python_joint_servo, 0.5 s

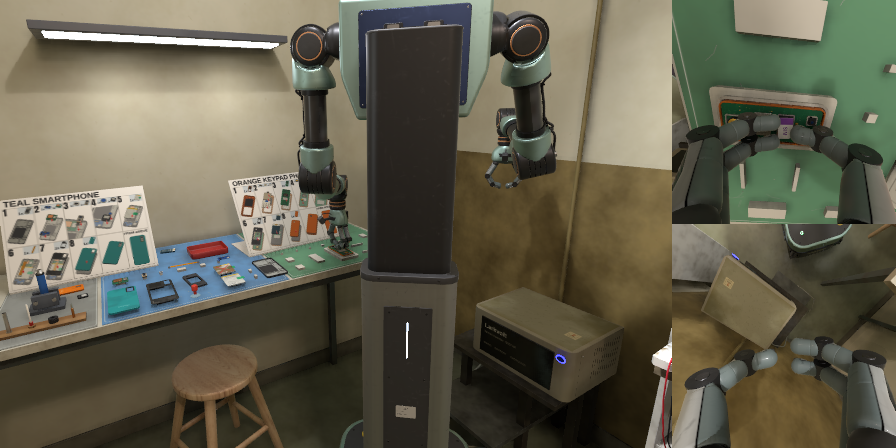R joints 16 16 97 16 -113 -76, 490 -322 230, 0 0 -100, 20 98 0, 13, tips 0 -15 130, 12 14 130, -12 15 131. L joints 0 2 81 2 -81 -138, 412 251 23, 0 0 -100, 74 67 0, 9, tips 0 15 130, 12 -12 130, -12 -11 130. Torso joints 907. Base. Camera -969 5 511, 95 17 -27, 17 -98 -3
right.servo_j([0.288, 0.274, 1.695, 0.286, -1.975, -1.333])
right.gripper.move(0.013)
right.move_thumb(0.000, -0.015, 0.130)
right.move_index(0.012, 0.014, 0.130)
right.move_middle(-0.012, 0.015, 0.131)
left.servo_j([0.008, 0.034, 1.412, 0.032, -1.418, -2.409])
left.gripper.move(0.009)
left.move_thumb(0.000, 0.015, 0.130)
left.move_index(0.012, -0.012, 0.130)
left.move_middle(-0.012, -0.011, 0.130)
torso.move(0.907)
base.move(0.000, 0.000, 0.000)

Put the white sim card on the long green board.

right.move_index(0.012, 0.015, 0.131)
left.servo_j([0.016, 0.032, 1.397, 0.031, -1.412, -2.500])
left.gripper.move(0.000)
left.move_thumb(0.000, 0.011, 0.127)
left.move_index(0.012, -0.009, 0.129)
left.move_middle(-0.012, -0.009, 0.129)
